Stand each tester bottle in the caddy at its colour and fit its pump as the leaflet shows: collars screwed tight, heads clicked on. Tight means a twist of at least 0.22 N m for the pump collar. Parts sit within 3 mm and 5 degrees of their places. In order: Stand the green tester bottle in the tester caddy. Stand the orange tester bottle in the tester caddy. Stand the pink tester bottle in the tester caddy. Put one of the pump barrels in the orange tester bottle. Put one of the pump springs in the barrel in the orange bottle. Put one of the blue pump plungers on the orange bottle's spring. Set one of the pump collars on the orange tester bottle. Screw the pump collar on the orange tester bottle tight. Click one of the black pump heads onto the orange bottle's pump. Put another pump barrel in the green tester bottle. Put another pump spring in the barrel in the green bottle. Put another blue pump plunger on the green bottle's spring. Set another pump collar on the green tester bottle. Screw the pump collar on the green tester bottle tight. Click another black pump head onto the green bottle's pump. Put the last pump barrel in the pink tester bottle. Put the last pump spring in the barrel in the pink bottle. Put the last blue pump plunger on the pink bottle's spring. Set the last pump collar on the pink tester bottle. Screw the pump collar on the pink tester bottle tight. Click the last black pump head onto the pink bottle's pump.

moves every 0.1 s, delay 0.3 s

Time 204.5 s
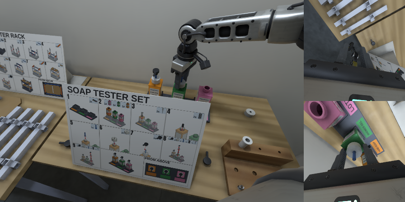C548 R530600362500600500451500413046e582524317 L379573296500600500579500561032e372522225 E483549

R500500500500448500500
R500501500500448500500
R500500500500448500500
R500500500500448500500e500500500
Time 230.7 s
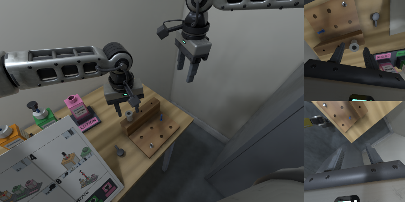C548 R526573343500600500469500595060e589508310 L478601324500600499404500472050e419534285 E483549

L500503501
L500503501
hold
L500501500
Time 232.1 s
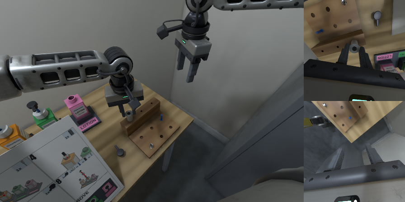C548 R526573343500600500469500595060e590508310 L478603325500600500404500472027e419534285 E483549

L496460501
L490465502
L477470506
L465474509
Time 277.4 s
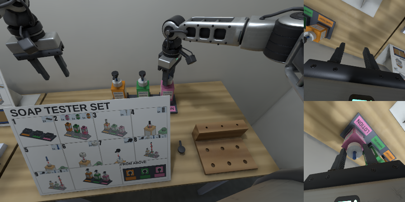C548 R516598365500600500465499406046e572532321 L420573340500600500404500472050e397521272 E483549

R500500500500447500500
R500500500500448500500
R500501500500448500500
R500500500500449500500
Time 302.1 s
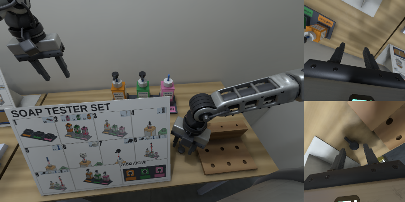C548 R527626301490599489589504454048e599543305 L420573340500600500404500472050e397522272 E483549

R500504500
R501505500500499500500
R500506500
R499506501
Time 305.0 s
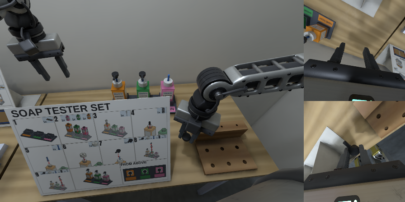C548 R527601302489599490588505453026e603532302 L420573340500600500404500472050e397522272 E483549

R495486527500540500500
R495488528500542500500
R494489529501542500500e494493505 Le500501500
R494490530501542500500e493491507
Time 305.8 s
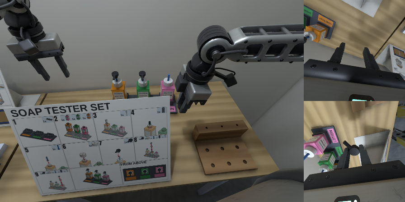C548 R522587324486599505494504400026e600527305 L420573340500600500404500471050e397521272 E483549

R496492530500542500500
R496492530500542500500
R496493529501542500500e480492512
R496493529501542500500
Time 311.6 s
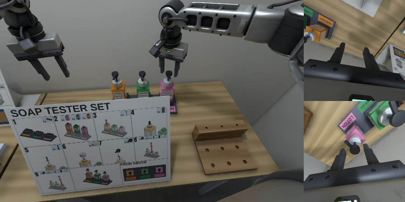C548 R516587364505600505411503545048e572527320 L420573340500600500404500472050e397521272 E483549

R500497501
R500497502
R500497502
R500497502
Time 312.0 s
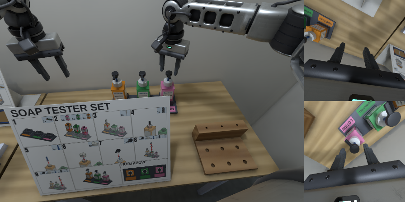C548 R516585364500600501411500545048e573527320 L420573340500600500404500472050e397521272 E483549

hold
hold
R500501500500500500460
hold
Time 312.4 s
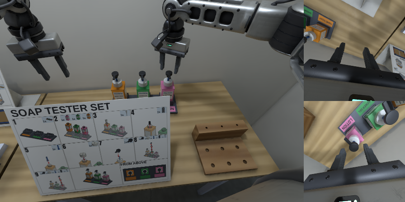C548 R516584365500600501410500545048e573527320 L420573340500600500404500471050e397521272 E483549

hold
hold
hold
R500501500
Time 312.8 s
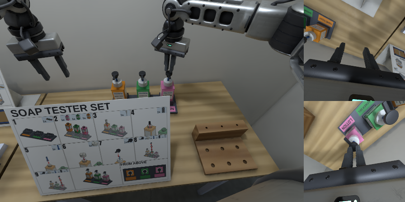C548 R516584365500600501410500545007e573527320 L420573340500600500404500471050e397521272 E483549

R500502500
R500503500
R500503500
R500503500
R501503499
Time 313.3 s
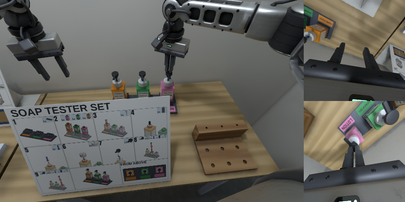C548 R516585365500600500410500545007e573527320 L420573340500600500404500471050e397521272 E483549

R501503499
R501504500
R500505500
R500507500
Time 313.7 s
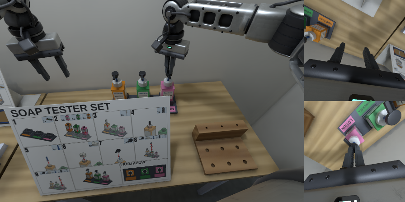C548 R516586365500600501410500545007e573528320 L420573340500600500404500472050e397521272 E483549

R501508500
R501509500
R501511500
R500501501
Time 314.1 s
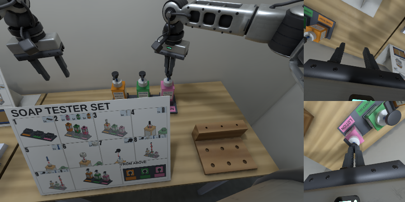C548 R516586365500600501411499545007e573528321 L420573340500600500404500472050e397522272 E483549

R501501500
hold
hold
hold
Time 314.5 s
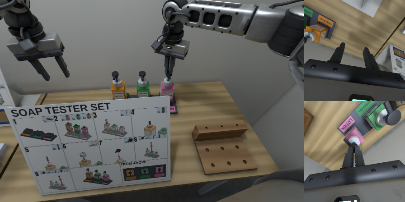C548 R516586365500600501410500545007e573528320 L420573340500600500404500472050e397521272 E483549

hold
R501491498
R501480496
R503470489
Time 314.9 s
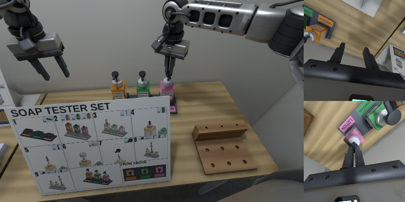C548 R516586365500600501410500545007e573528320 L420573340500600500404500471050e397521272 E483549

R505465481500500500540
R507463477500500500540
R507465476499500500540
R507472478499500500514
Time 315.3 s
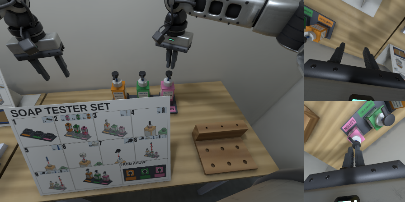C548 R517574360500600501410500544018e577523319 L420573340500600500404500472050e397521272 E483549

R506478482
R504485487
R502490491
R501496495
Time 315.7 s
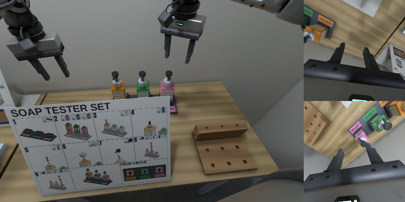C548 R520561350500600501410500544060e583518316 L420573340500600500404500472050e397521272 E483549

hold
hold
hold
hold
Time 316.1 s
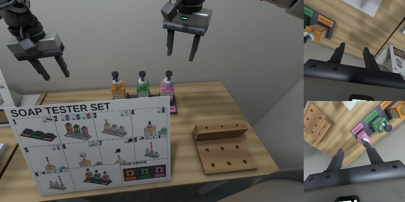C548 R521559348500600500410500544060e584517315 L420573340500600500404500472050e397521272 E483549

hold
hold
hold
hold
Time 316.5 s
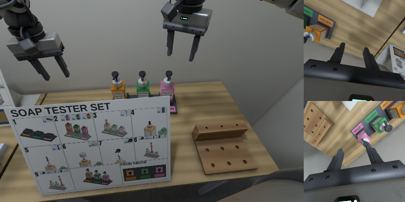C548 R521559348500600500410500544060e584517315 L420573340500600500404500472050e397521272 E483549

hold
hold
hold
hold
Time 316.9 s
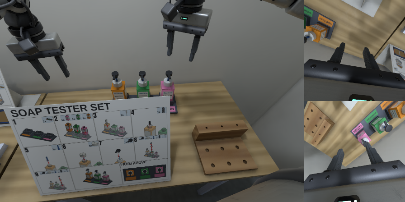C548 R521559348500600500410500544060e584517315 L420573340500600500404500472050e397521272 E483549

done
